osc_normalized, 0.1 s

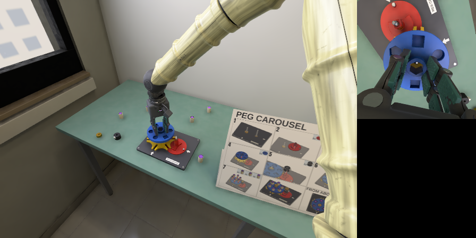R 682 46 95, -1 0 -100, -30 95 0, 33. Base. Head -3 41. Camera 135 -5 613, 76 -4 -65, -5 -100 0

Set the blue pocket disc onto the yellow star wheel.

[0.000, 0.000, -0.012, 0.000, 0.000, 0.000, 0.55, 0.000, 0.000, 0.000, 0.000, 0.000]
